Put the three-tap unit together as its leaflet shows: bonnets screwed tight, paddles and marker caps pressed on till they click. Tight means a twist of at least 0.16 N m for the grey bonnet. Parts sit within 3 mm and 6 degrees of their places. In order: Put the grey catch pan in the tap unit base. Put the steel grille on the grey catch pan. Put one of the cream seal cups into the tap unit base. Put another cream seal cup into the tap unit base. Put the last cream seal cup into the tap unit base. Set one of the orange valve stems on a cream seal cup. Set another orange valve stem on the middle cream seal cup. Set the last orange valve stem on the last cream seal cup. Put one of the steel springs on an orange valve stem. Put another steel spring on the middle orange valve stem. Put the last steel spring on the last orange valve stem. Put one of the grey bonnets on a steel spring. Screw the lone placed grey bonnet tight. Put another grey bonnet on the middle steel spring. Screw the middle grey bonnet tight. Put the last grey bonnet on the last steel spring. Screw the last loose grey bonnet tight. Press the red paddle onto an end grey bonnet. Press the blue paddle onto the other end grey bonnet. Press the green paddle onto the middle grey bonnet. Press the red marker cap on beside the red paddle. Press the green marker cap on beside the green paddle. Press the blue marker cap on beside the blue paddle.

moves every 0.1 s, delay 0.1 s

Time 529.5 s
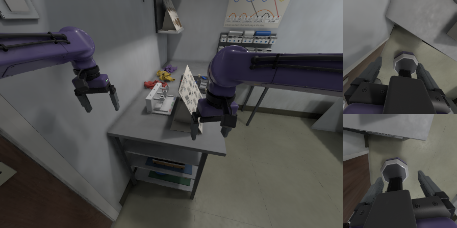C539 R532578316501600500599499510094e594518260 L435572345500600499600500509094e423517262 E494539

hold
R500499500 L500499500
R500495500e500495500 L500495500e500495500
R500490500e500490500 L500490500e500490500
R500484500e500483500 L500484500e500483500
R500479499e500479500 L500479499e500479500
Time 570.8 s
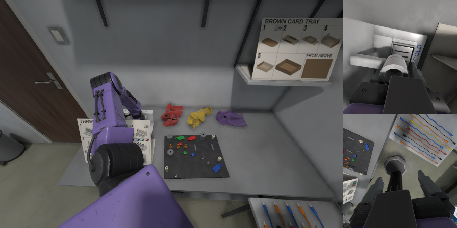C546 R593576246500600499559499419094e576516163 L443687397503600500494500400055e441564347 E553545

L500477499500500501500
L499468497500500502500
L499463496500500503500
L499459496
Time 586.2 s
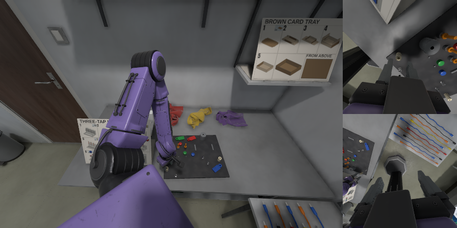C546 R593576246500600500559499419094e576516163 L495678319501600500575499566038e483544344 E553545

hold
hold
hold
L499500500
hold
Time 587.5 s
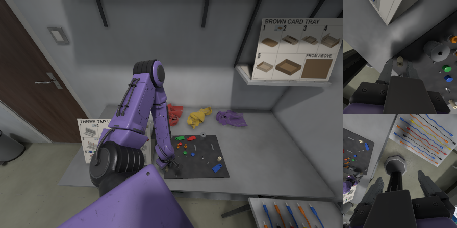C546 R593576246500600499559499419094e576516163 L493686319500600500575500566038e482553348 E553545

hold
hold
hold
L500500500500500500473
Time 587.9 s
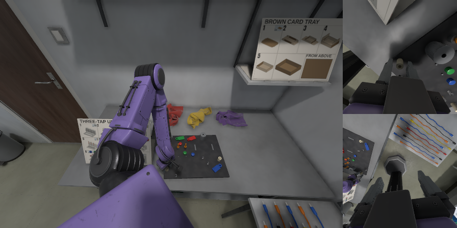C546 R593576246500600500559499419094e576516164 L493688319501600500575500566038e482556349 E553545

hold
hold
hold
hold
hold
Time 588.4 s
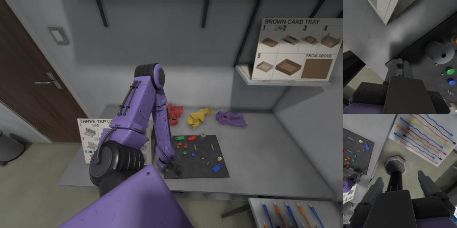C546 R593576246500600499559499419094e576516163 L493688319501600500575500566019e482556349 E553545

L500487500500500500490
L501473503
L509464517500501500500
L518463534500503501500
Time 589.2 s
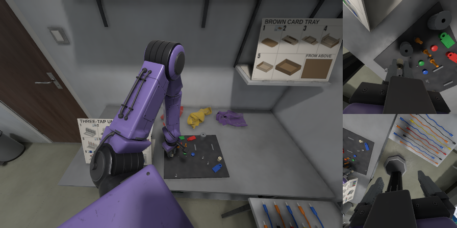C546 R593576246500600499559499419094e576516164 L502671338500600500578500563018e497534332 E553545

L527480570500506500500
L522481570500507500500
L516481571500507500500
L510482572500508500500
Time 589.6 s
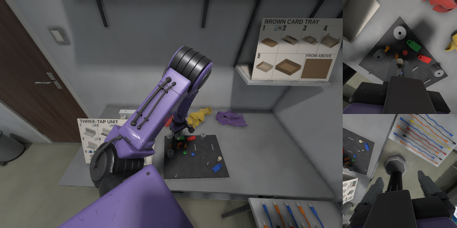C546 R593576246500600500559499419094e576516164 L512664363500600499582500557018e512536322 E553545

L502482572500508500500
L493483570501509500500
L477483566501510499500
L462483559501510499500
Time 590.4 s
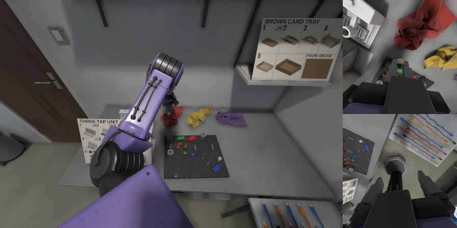C546 R593576246500600500559499419094e577516163 L490652406501600500594499535018e493545341 E553545

L425497502500507500500
L426500496500506501500
L426503492500506501500
L427504490500506501500
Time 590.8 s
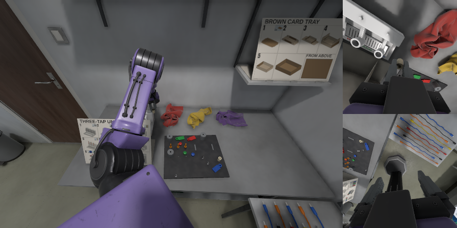C546 R593576246500600500559499419094e576516163 L466651407501600500596499528018e483543344 E553545

L428506487500505500500
L432508487500504500500
L445511488500503500500
L460513491500503501500
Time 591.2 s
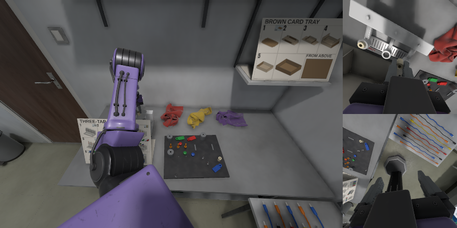C546 R593576246500600500559499419094e577516163 L440653403501600499598499522018e467543345 E553545

L477513494
L487511496
L494507498
L498503499
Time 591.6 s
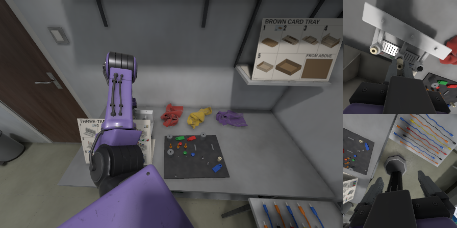C546 R593576246500600499559499419094e576516163 L432658401500600499598500520018e460546346 E553545

hold
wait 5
L501499500
hold
hold
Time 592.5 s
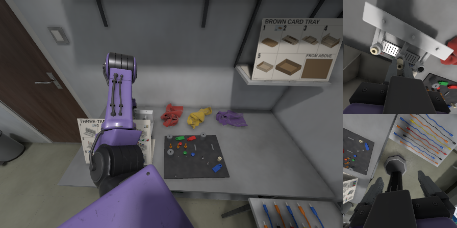C546 R593576246500600499559499419094e577516163 L432658401500600500598500520018e460546346 E553545

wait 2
L500503499
L500505498
hold
L500502499
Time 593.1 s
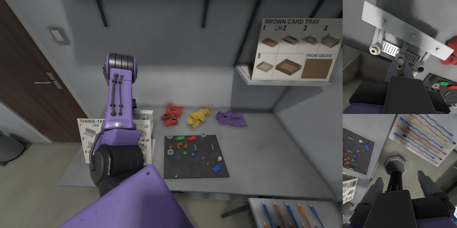C546 R593576246500600499559499419094e576516163 L432659400500600500598500520018e460547347 E553545

hold
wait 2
L500502500
L500505500
L500509500
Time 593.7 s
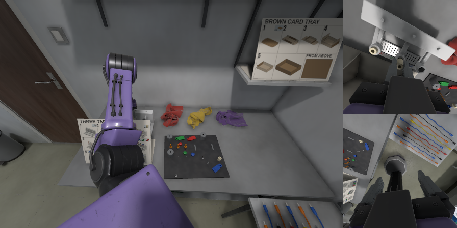C546 R593576246500600499559499419094e576516163 L432660400500600500598500520018e460547347 E553545

L500510500
L500511499
L500511499
L500508499
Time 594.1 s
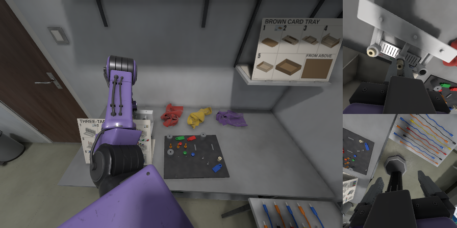C546 R593576246500600499559499419094e576516163 L432663400500600499598500520018e459549348 E553545

hold
hold
hold
hold
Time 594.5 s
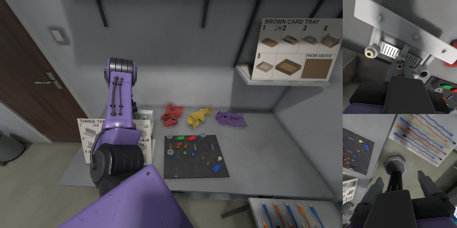C546 R593576246500600500559499419094e576516164 L432665400500600500598500520018e459551348 E553545

L500501499500500500516
hold
hold
hold
L500492500
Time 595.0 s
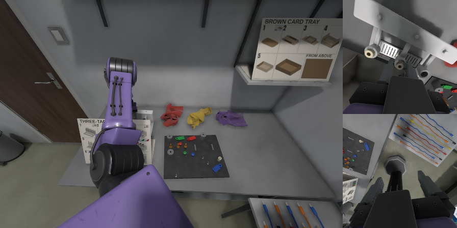C546 R593576246500600499559499419094e577516163 L432665400500600500598500520034e459551348 E553545

L501479501e508488496
L512467502500505500500
L530461505500512500500
L549464505500520500504
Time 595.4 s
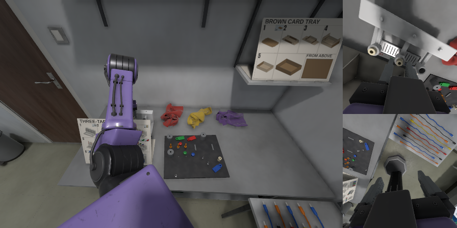C546 R593576246500600499559499419094e577516163 L433659400500600500598500519034e462546346 E553545

L563473504500525500500
L570484501499529500500
L572493499499530500500
L572498497499531500500
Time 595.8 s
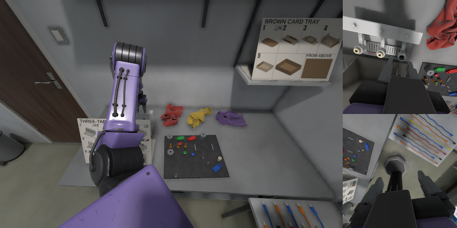C546 R593576246500600499559499419094e576515164 L453649402500600500599500490038e471538342 E553545

L573500495500532500500
L573501493500532499500
L572503490500533499500
L571505487500533500500
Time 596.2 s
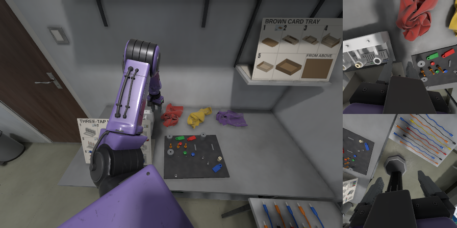C546 R593576246500600499559499419094e576515163 L479648400500600500588500452038e482536339 E553545

L571507483500533500500
L570509478500533500500e530504491
L568510474499533499500e529505491
L566511471499533499500
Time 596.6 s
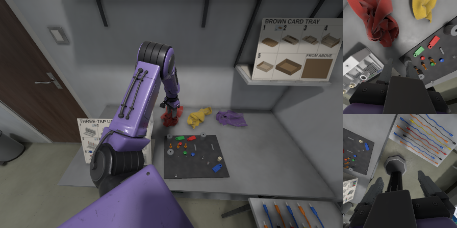C546 R593576246500600499559499419094e576515163 L505651394499600500560501420038e492536336 E553545

L563511470500533499500
L561512468500533499500
L559513465500533500500
L557515461500532500500
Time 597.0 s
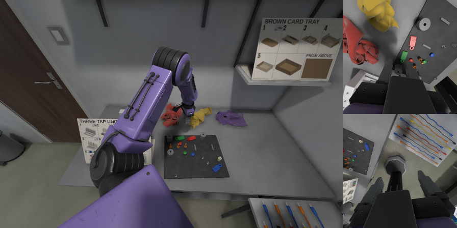C546 R593576246500600499559499419094e576516163 L528655383499600500523500403038e502539333 E553545

L555517458500532500500
L553518455500532499500
L552517453500531499500
L550517451500531499500
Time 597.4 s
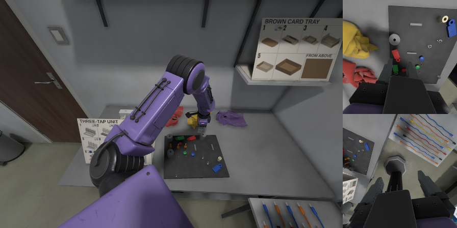C546 R593576246500600499559499419094e576515163 L551662366499600500477500403038e514544326 E553545

L548518449500530500500
L546520447500529500500
L544522446500528500500
L538524452500525499500
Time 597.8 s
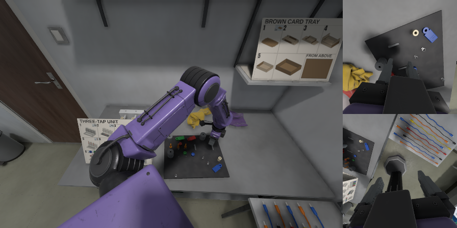C546 R593576246500600499559499419094e576516163 L567668350499600500446500416038e521549321 E553545

L529525462499519499500
L518521476499512499500
L508512489
hold
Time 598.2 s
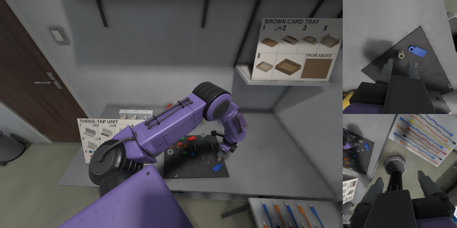C546 R593576246500600500559499419094e576516164 L578677335499600500426499433038e528558315 E553545

hold
hold
hold
L498511500
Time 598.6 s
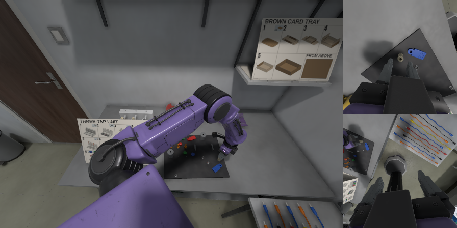C546 R593576246500600499559499419094e576516164 L579677334500600500425500434038e529558315 E553545

L497522500
L497528500
L499524500
L499517500
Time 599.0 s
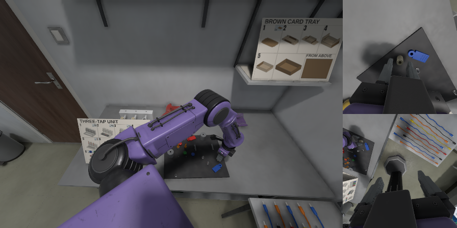C546 R593576246500600499559499419094e576516163 L578685334499600500425499433038e530563316 E553545

L500509500
L500504500
L500501500
hold
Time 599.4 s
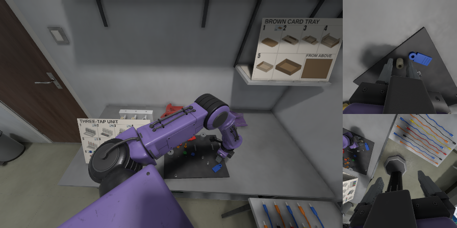C546 R593576246500600500559499419094e576516164 L578688334500600500425500433038e530567316 E553545

L499500500501500500473
hold
hold
hold
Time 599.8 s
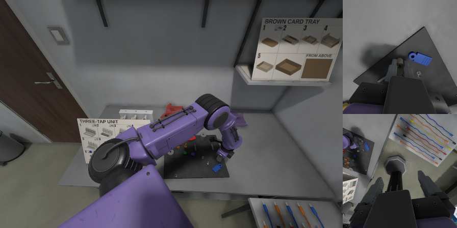C546 R593576246500600499559499419094e576516163 L578688334500600501425500434019e530566316 E553545

hold
hold
L500486500499500500490e499488498
L498472503500499500500
L490462517500493500500
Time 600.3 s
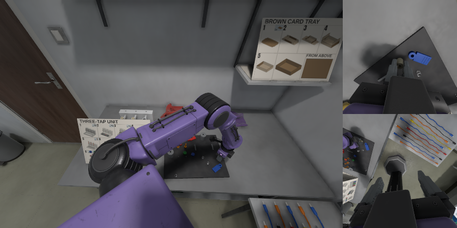C546 R593576246500600499559499419094e576516163 L578686334500600500425500433018e530566315 E553545

L480462532500486501500
L470467547499479500500
L464474555499475500500
L458480559499473500500
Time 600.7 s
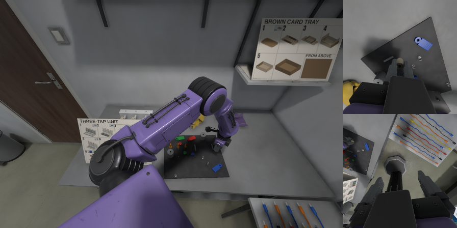C546 R593576246500600500559500419094e576516164 L570673347500600500439500421018e525554319 E553545

L456483559500472501500
L452485556500471501500
L448486552500471501500
L444487550500470500500
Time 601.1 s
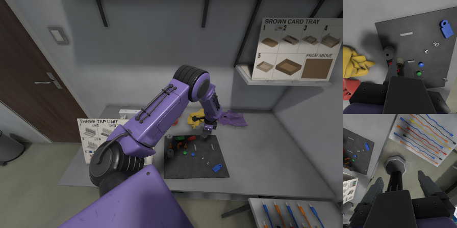C546 R593576246500600500559499419094e576516163 L554667368500600500471499404018e515549328 E553545

L442487548500470500500
L439488545500469500500
L437489541501469501500e474493513
L434490536501469501500e474493511
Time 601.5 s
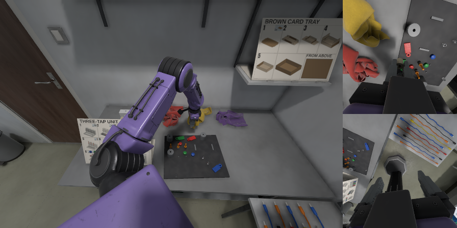C546 R593576246500600500559499419094e577516163 L533662385500600499509499400018e504546336 E553545

L432491531500469501500e473494510
L431492526500469500500
L430493522500469500500
L429495517500469500500
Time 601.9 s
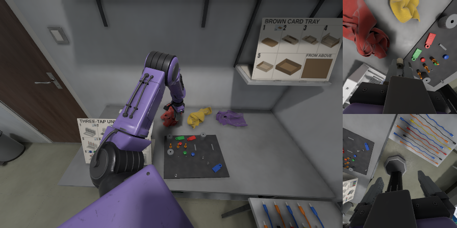C546 R593576246500600500559500419094e576516163 L505658397500600500551500414018e491543341 E553545

L428497512500470501500
L427498506500470501500
L425498503500471501500
L427499500500472500500
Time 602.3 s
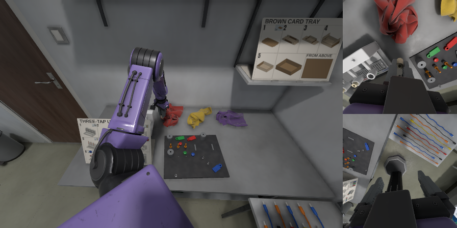C546 R593576246500600499559499419094e576516163 L482657401500600500576500435018e482542343 E553545

L431501499500474500500
L444502498500479500500
L457503497500485501500
L472503496500490501500
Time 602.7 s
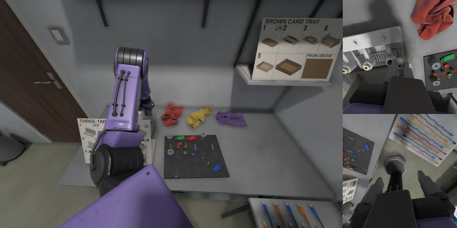C546 R593576246500600499559499419094e577516163 L458658400501600499592499461018e471541344 E553545

L482504497500494501500
L491503498500497500500
hold
hold
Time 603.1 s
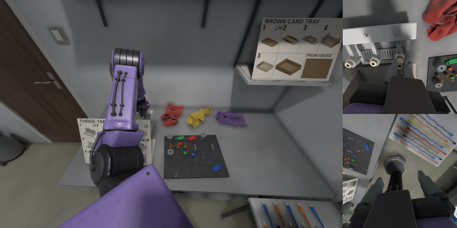C546 R593576246500600499559499419094e576516163 L452659400500600499595500468018e467542345 E553545

hold
hold
L500500498
L500501497
hold
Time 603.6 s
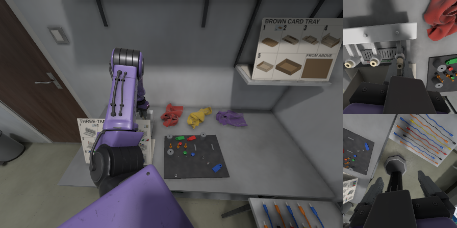C546 R593576246500600499559499419094e576515163 L452659399500600499595500468018e467542345 E553545

L500501499
hold
hold
L500503500
L500506500
